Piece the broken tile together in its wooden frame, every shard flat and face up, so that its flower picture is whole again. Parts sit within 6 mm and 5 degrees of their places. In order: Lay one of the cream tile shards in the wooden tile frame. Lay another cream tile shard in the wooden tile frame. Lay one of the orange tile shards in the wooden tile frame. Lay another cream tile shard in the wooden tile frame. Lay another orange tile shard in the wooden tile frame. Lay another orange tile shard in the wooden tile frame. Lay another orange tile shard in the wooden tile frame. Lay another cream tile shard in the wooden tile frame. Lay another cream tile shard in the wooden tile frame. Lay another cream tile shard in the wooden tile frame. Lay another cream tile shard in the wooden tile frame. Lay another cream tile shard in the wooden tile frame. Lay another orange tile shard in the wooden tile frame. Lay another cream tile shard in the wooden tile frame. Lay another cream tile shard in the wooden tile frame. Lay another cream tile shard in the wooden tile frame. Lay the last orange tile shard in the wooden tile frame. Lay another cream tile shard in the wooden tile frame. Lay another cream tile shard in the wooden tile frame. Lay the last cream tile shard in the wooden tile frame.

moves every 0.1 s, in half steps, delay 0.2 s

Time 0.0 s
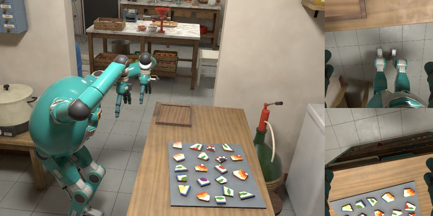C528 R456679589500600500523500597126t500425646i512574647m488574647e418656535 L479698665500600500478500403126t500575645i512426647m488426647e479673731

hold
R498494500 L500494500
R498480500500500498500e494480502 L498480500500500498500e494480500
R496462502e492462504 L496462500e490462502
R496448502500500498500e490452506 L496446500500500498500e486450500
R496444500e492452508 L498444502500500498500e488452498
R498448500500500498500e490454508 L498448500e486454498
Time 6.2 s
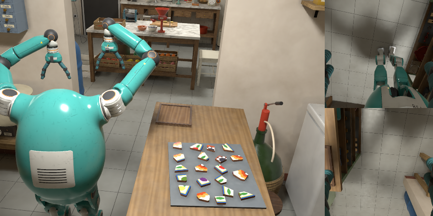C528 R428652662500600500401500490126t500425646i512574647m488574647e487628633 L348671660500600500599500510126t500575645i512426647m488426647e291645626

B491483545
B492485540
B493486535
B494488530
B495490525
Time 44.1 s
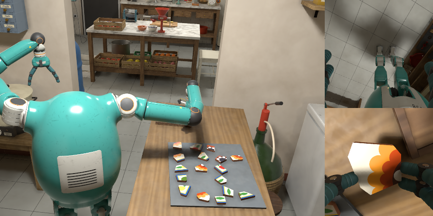C528 R542732659498600499543502590052t500465636i512534636m488533636e541681589 L340671643500600500594500533126t500575645i512426647m488426647e292645596

R446512594501486502500
R453516581503488501500
R460518567503490501500
R471524546501492502500
R484526526
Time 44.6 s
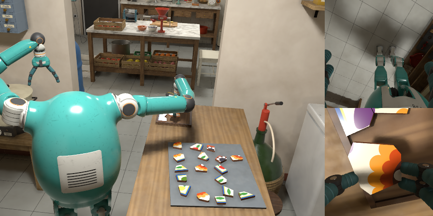C528 R527736685498600498530502595052t500465636i512534636m488533636e533681613 L340671643500600500594500533126t500575645i512426647m488426647e292645597

R492522511503498501500
hold
hold
hold
Rt500508499
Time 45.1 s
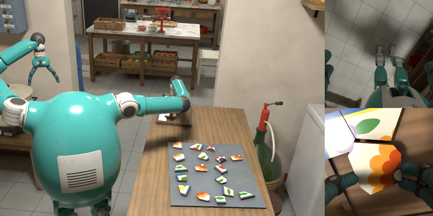C528 R524740690497600499527502596052t500465636i512534636m488533636e531684616 L340671643500600500594500533126t500575645i512426647m488426647e292645596

R500502500
R503508501501500502500
R503512501500502504500
R500510500
R496510500t500509496i500492496m500494498
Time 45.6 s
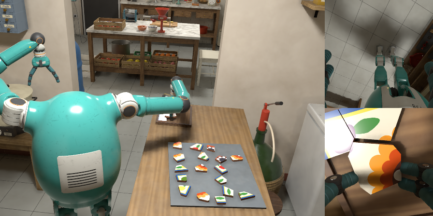C528 R524742690495600499528502596052t500465636i512534636m488533636e531685616 L340671643500600500594500533126t500575645i512426647m488426647e292645596

R495510498
R497508499
R498506501t500507497i500493498m500496499
Rt500506498i500494499m500497499
R500498500t500504499i500496499m500498499
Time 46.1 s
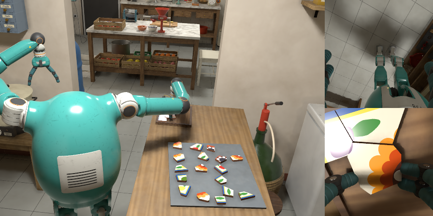C528 R523744690495600499528502596051t500465635i512534635m488532635e531686616 L340671643500600500594500533126t500575645i512426647m488426647e292645596

R500494500t500501500i500499500m500499500
R500492500t500499502i500501502m500501502
R500494500t500500501
Rt500501501m500501502
hold
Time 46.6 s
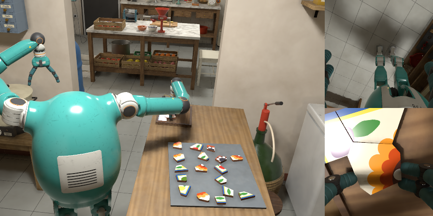C528 R523743690495600499528502596055t500463636i512536637m488534636e531686616 L340671643500600500594500533126t500575645i512426647m488426647e292645596

Ri500500501
R500496500t500499501
R500486500
R499476498500498500500
R500466491500494500500t500499499i500501499m500501500
R503464474500484500500
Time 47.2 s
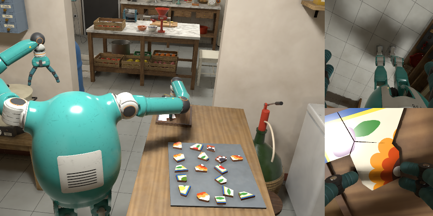C528 R523741690495600499528502596055t500463637i512536638m488534637e531684616 L340671643500600500594500533126t500575645i512426647m488426647e292645596

R505470446500468500500t500500498m500502499
R506478421499454498500t500501498m500502500e534476429
R506484403501444497500t500504499i500498500m500499500e534490416
R506490396500438500500t500502496i500496495m500497495e531506406
R509494384500430500500t500502499i500499500m500499500
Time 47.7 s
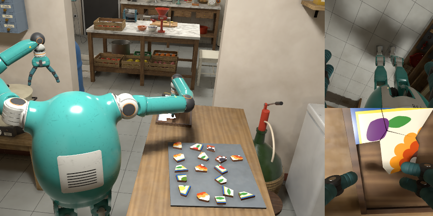C528 R524733676497600499500501600056t500463635i512536637m488536637e539678601 L340671643500600500594500533126t500575645i512426647m488426647e292645596

R510494372499424498500t500498500i500500498m500500498
R512496362501420497500t500502496i500498496m500498496
R512500362501418497500t500501501i500498499m500498499
R510506363499418498500t500499500i500499498m500499498
R510510368500420500500t500501498
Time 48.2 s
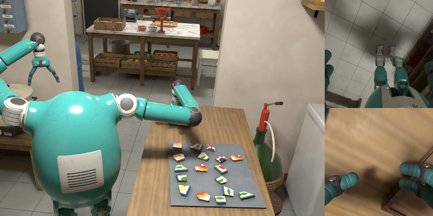C528 R527731642499600500435500576050t500466632i512533633m488533633e542684567 L340671643500600500594500533126t500575645i512426647m488426647e292645597

R507516385498432501500t500503499i500498499m500498499
R506520405498444501500t500500499i500499498m500499498
R505528437500462500500t500500501i500499500m500500499
R502534468500480500500t500503498i500497499m500498499
R501526488498492501500t500500499i500501500m500501500
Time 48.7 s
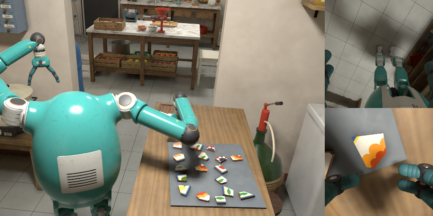C528 R529734613500600500403500526047t500467632i512532632m488532632e535685539 L340671643500600500594500533126t500575645i512426647m488426647e292645596

Rt500503499i500498499m500498499
R500502500t500499499i500501499m500500499
hold
hold
R499514498
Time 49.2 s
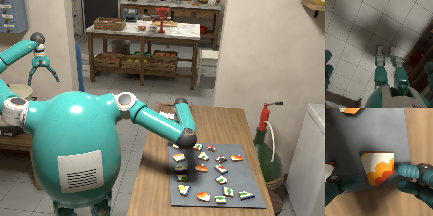C528 R529739609500600500401500517046t500468630i512531631m488531630e532686535 L340671643500600500594500533126t500575645i512426647m488426647e292645597

R498530496
R499530498500498500500
R500522500t500501500i500498500m500498500
R500512500t500509500i500495500m500495500
hold
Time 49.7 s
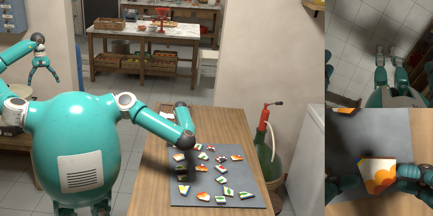C528 R529745609500600500401500516046t500467630i512531630m488531630e531688534 L340671643500600500594500533126t500575645i512426647m488426647e292645597

R500500500t500504500i500495500m500495500
Rt500502498i500498499m500498499
Rt500505497i500495498m500496498
Rt500506497m500496498
R500500500i500496499
R500496500
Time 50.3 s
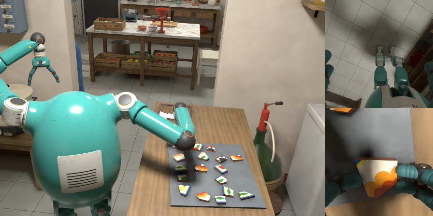C528 R529745609500600500401500516041t500470630i512528630m488528630e531688534 L340671643500600500594500533126t500575645i512426647m488426647e292645597

R500492500
R500488500t500507497i500495499m500495499
R498480501500502500500
R498472505500504500500
R498470514502508499500t500508497i500493498m500493498
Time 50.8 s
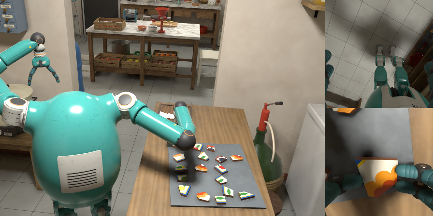C528 R529743609500600500401500517040t500471630i512529631m488528631e532687534 L340671643500600500594500533126t500575645i512426647m488426647e292645597

R496472524500516500500
R493476539500526500500
R492478551500532500500
R490482561500538500500
R488486566500542500500
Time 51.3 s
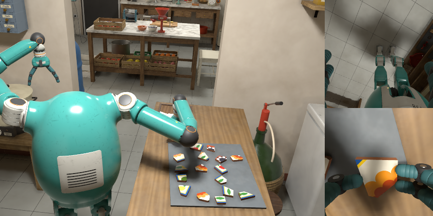C528 R528735617500600500406500535040t500471630i512528631m488528631e536686543 L340671643500600500594500533126t500575645i512426647m488426647e292645597

R488490571501546502500
R489492577501550502500e519490582
R487494582500554500500e520470584
R484494589500558500500e514468591
R484494593500562500500e505478596
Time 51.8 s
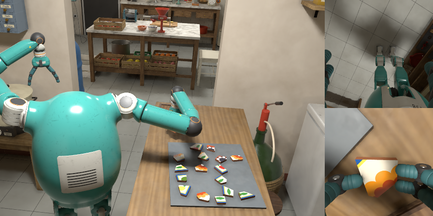C528 R525733635500600500427500569040t500471630i512528631m488528631e541685560 L340671643500600500594500533126t500575645i512426647m488426647e292645597

R485496599502566499500e497490597
R483498605502568499500e491488603
R481498610503572501500e484480606 Le500494496
R482502603500570500500e476474599
R483506596500564500500e472484592
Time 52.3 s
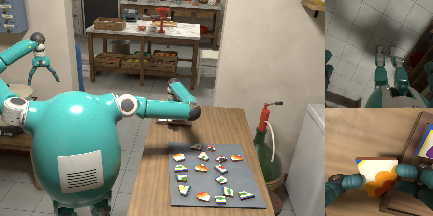C528 R520731665500600500487500599040t500471630i512528631m488528631e541677594 L340670643500600501594500533126t500575645i512426647m488426647e292644596

R484502593504560500500e469500582
R486510588503558501500e463522579
R486510588503558501500e456536578
R486512588502556499500e450532579
R484520589500556500500e442528580
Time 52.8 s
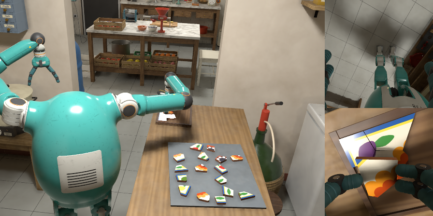C528 R516733690500600500544500590040t500471630i512528631m488528631e531679617 L340670643500600500594500533126t500575645i512426647m488426647e292645596

R486522576502546499500
R490528547502528499500
R495528521502514499500
hold
hold
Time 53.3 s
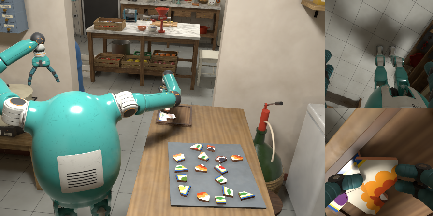C528 R513740706500600500573500569040t500471630i512528631m488528631e519685632 L340671643500600500594500533126t500575645i512426647m488426647e292645596

hold
R500504500
R500508500502500499500
R500510500503500496500
R502508499
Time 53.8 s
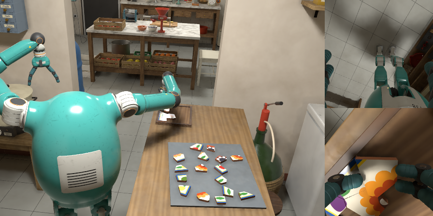C528 R513741707500600501573499569040t500471630i512528631m488528631e519686632 L340671643500600500594500533126t500575645i512426647m488426647e292645596

R503504496
R503504496
R501506497
R497508499
R495506498i500494498
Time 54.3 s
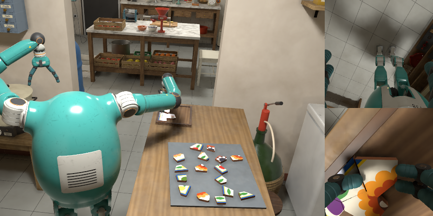C528 R513743706502600502573498569040t500471630i512528631m488528631e520687631 L340671643500600500594500533126t500575645i512426647m488426647e292645596

R496504497t500503499i500497499m500497499
Rt500499500i500501500m500501500
Rt500498500i500502500m500502500
Rt500497500i500503500m500503500
Ri500502500m500502500
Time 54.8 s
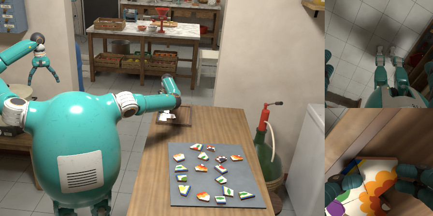C528 R513743706502600502573498569041t500471629i512529631m488528631e520687630 L340671643500600500594500533126t500575645i512426647m488426647e292645596

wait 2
R498494501
R500486500500502500500
R504476494500504500500
R512470483500506500500
R526470458500516500500
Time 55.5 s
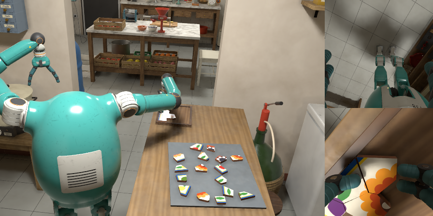C528 R513741705502600502573498568045t500468630i512531631m488530631e521686630 L340671643500600500594500533126t500575645i512426647m488426647e292645596

R542474432500526500500
R549480420500528500500e559448421
R549486420499528503500e551448419
R548488420499530503500e541472421
R548490420498530501500e535490418
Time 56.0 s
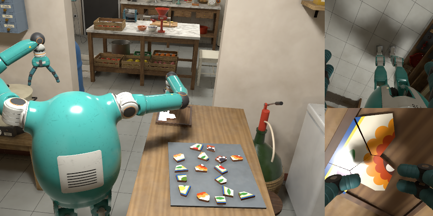C528 R522735690502600502585497553045t500468630i512531631m488530631e534676613 L340671643500600500594500533126t500575645i512426647m488426647e292645596

R547494419498530501500e531496420
R550492417498530501500e524506419
R561496403498536501500
R568492390498542501500
R572492384498544501500
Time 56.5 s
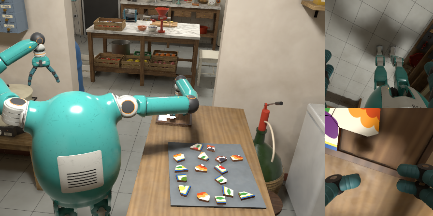C528 R536732668501600501597499526045t500468630i512531631m488530631e542677589 L340671643500600500594500533126t500575645i512426647m488426647e292645596

R572492384497544499500
R571496387497542499500
R571500387500542500500
R568502386500544500500e484504405
R570504385498544501500
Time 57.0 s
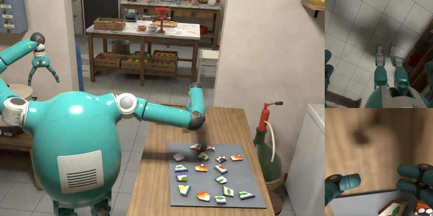C528 R555730636501600501599499485045t500468630i512531631m488530631e542683560 L340671643500600500594500533126t500575645i512426647m488426647e292645596

R570506385498542501500e477512427
R570508385498544501500e474518435
R568512386500544500500
R567514388500542500500
R557518404499536498500
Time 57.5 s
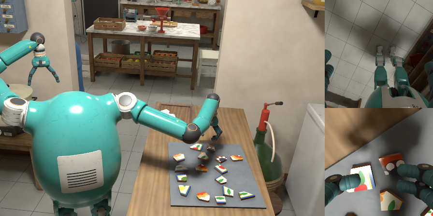C528 R575732604500600501584500446045t500468630i512531631m488530631e535686540 L340671643500600500594500533126t500575645i512426647m488426647e292645596

R547524423497528499500
R530528452498518501500
R516528474500510500500
R504518491
hold
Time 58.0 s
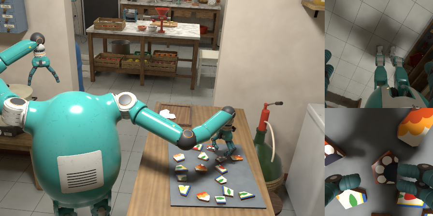C528 R587737584499600500567501426045t500468630i512531631m488530631e532687534 L340671643500600500594500533126t500575645i512426647m488426647e292645596

hold
hold
R504518500
R506534499
R503532501
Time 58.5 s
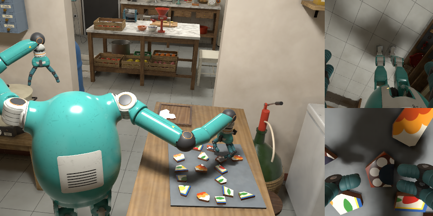C528 R587740583500600500566500425045t500468630i512531631m488530631e531688534 L340671643500600500594500533126t500575645i512426647m488426647e292645596

R500520500499500498500t500506500i500496500m500496500
R500510500t500507500i500495500m500495500
Ri500495500m500495500
Rt500500499i500499500m500499500
Rt500502499i500497499m500497499
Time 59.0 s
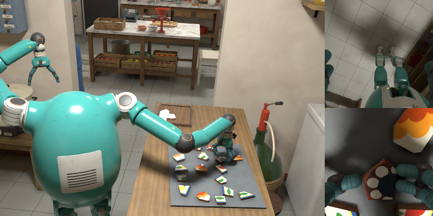C528 R588746583501600500566500425040t500472630i512529631m488528631e531691534 L340671643500600500594500533126t500575645i512426647m488426647e292645596

Rt500503498
hold
R500498500
R500496500
R500494500i500497499
R500488500
R498480501
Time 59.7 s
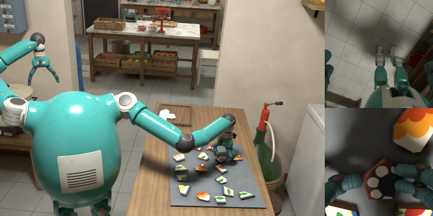C528 R588745583501600500566500425039t500472629i512528631m488527631e531690534 L340671643500600500594500533126t500575645i512426647m488426647e292645596

R498474505t500504499i500497499m500497499
R495474512500498500500
R490478521500496500500t500505499i500496499m500496499
R483480533500494500500m500495498
R478480545501494502500t500506498i500495498
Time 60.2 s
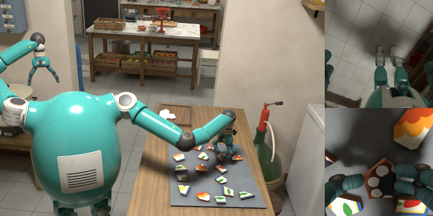C528 R587739585501600500567500426038t500472629i512527630m488527631e532688535 L340671643500600500594500533126t500575645i512426647m488426647e292645596

R473482554499492503500t500507497i500494498m500494498
R469486560498492501500
R467488568500490500500
R464490571500490500500t500508497i500493498m500493498
R462492577500490500500
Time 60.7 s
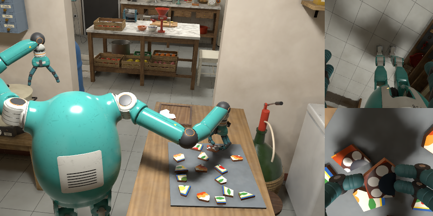C528 R581735597500600500571500430038t500472630i512527630m488527631e535687539 L340671643500600500594500533126t500575645i512426647m488426647e292645596

R459494583501488502500
R457494588501486502500
R456494591500486500500e517492561
R452494597502486499500e518482567
R450496601500486500500e518468572
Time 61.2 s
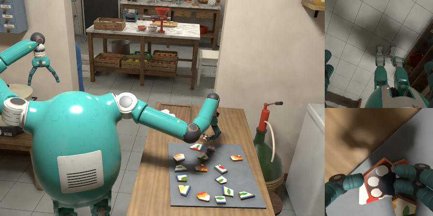C528 R569733621500600500579500439037t500472630i512527631m488527631e540687556 L340671643500600500594500533126t500575645i512426647m488426647e292645596

R445496605501486502500e514470578
R443498609501484502500
R442500612502484499500
R443502613502484499500
R441502614501484502500
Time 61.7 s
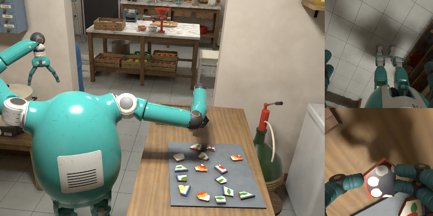C528 R554732650500600499587500451037t500472630i512527631m488527631e543681579 L340671643500600500594500533126t500575645i512426647m488426647e292645596

R442504612501484502500
R449504604502486499500
R454504592502486499500
R458506586503486501500e466496584
R459510588503488501500e459506583
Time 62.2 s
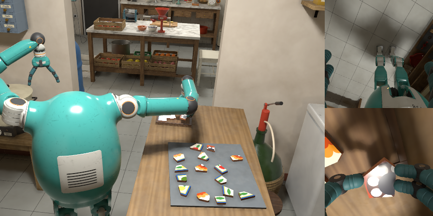C528 R539733680500600499593499464037t500472630i512527631m488527631e536678607 L340671643500600500594500533126t500575645i512426647m488426647e292645596

R460510585502488499500
R459516579500488500500
R461518571502490499500
R473522549502494499500
R486524525502496499500
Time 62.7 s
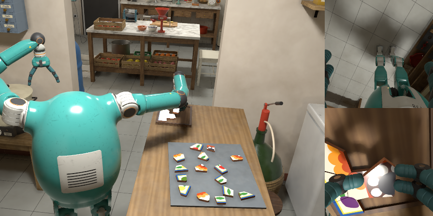C528 R528737702500600499597500475037t500472630i512527631m488527631e522682629 L340671643500600500594500533126t500575645i512426647m488426647e292645596

R496518509
R499506503
hold
hold
hold
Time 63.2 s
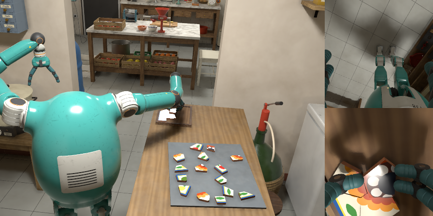C528 R525741707500600500597500478037t500472630i512527631m488527631e519684633 L340671643500600500594500533126t500575645i512426647m488426647e292645596

R498500501496500500500
R497498504493500499500
R497500504493500499500
R500506500
R498508496
R497510495
